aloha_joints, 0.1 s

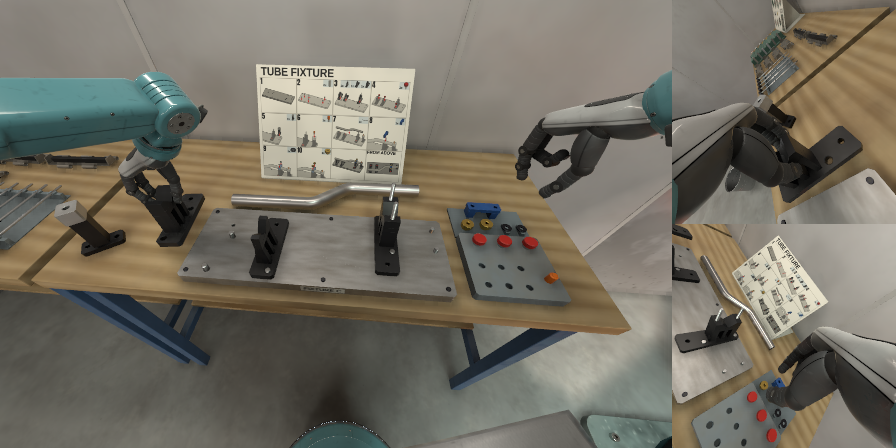R joints 67 94 -35 130 89 -74 30, 402 -358 1097, 0 1 -100, 98 18 0, 14, tips 15 26 124, 15 68 126, 6 44 74. L joints 112 23 -117 72 79 -97 128, 602 270 979, 1 0 -100, -14 -99 0, 26, tips 15 -26 124, 24 -67 126, 6 -68 125. Torso joints 284. Base. Camera 155 -13 1337, 66 -11 -75, -17 -99 0
[1.957, 0.400, -2.036, 1.255, 1.383, -1.685, 2.229, 0.28, 0.015, -0.026, 0.124, 0.024, -0.067, 0.126, 0.006, -0.068, 0.125, 1.170, 1.634, -0.610, 2.274, 1.560, -1.294, 0.524, 0.15, 0.015, 0.026, 0.124, 0.015, 0.068, 0.126, 0.006, 0.044, 0.074, 0.284, 0.000, 0.000, 0.000]

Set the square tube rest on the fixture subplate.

[2.023, 0.388, -2.021, 1.442, 1.437, -1.743, 2.346, 0.12, 0.017, -0.048, 0.117, 0.022, -0.054, 0.122, 0.006, -0.058, 0.122, 1.175, 1.634, -0.604, 2.273, 1.565, -1.301, 0.523, 0.15, 0.015, 0.026, 0.124, 0.015, 0.068, 0.125, 0.006, 0.044, 0.074, 0.282, 0.000, 0.000, 0.000]
